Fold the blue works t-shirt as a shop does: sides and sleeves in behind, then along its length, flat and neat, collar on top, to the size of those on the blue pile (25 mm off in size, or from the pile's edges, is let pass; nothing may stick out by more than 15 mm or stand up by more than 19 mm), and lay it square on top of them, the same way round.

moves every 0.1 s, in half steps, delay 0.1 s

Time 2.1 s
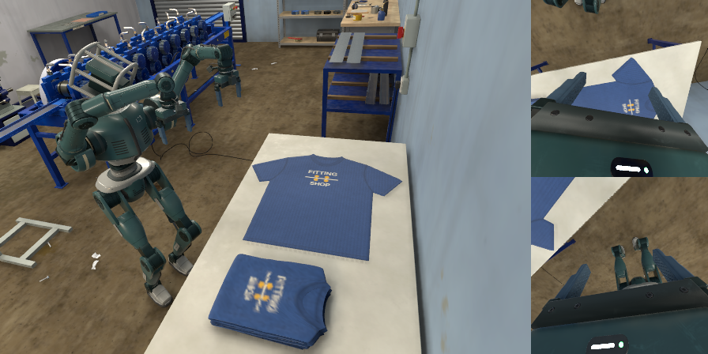C535 R403659547501600500435500424110e333617521 L447657623501600500565500576110e400618680

B525517535
B534525549
B541531559
B546534566
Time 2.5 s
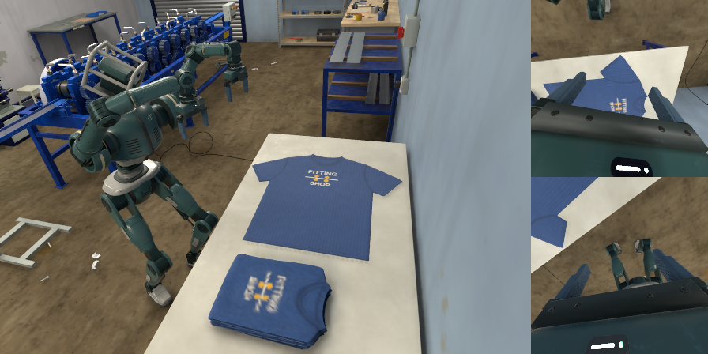C535 R423659557501600500445500417110e353617522 L458657638501600500556500583110e404618687

B547535568
B545534566
B541531561
B535526552
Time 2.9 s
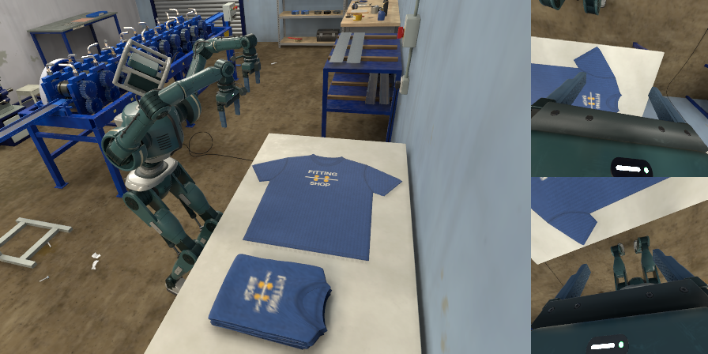C535 R457659579500600500463500407110e394617531 L474657666501600500538500593110e411618703

B527519539
B517511524
B506504509
hold
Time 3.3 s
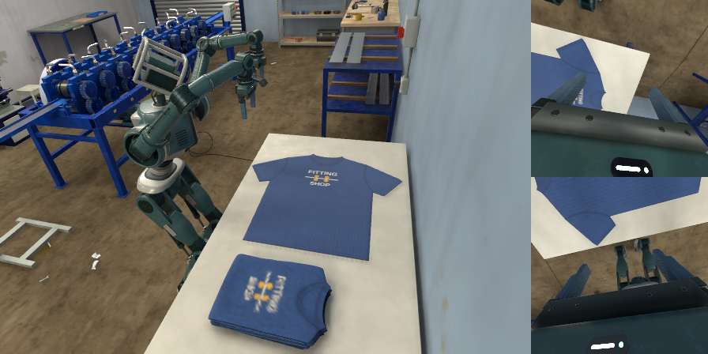C535 R471659594500600500473500404110e418617540 L480657681500600500528500596110e413618713

hold
hold
hold
hold
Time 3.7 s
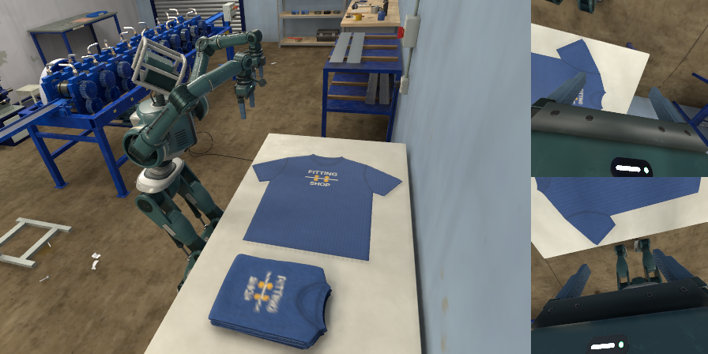C535 R470659593501600500473500404110e418617540 L479657681501600500528500596110e413618713

hold
R502510484500506500500
R506522469500514500495
R506530459500518500500
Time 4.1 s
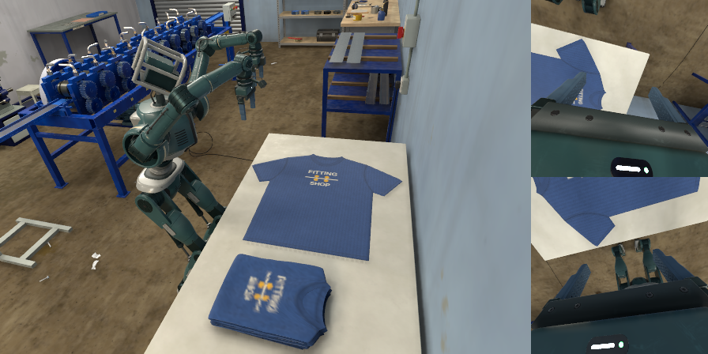C535 R471660591501600500469500405110e418617539 L479657681501600500528500596110e413618713

R506532455500522500496
R506536452500524500500
R508538448500524500496
R508542444500526500500
